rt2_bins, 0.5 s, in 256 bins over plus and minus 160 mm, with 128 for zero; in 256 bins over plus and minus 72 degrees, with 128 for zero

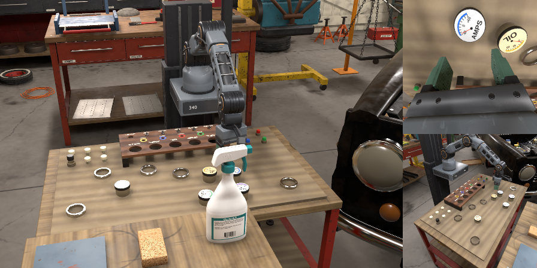R 637 -12 104, 0 0 -100, 22 -98 0, 68. Base. Camera 1904 -407 845, -87 20 -45, 23 97 0

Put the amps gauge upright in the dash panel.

0 136 129 121 127 128 128 71 128 128 128
